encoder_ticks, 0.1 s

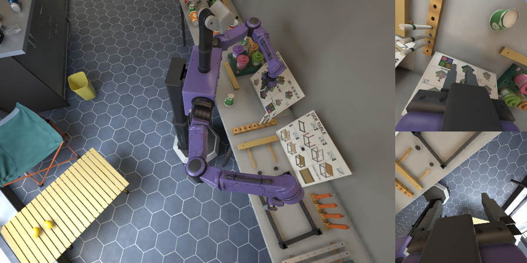R joints 169 81 33 83 -23 -148 58, 412 -573 432, 0 0 -100, 0 -100 0, 94. L joints 99 45 82 113 -52 -105 -43, 450 136 254, 0 1 -100, -59 80 1, 23. Torso joints 835. Base. Camera 131 -691 1264, -7 40 -91, 99 17 0
3975,2966,2421,2989,1785,363,2706,94,3173,2562,2984,3334,1456,853,1557,23,835,0,0,2048

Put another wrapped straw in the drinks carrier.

3975,2964,2421,2987,1788,363,2707,94,3142,2396,3006,3216,1446,863,1534,23,835,0,0,2048
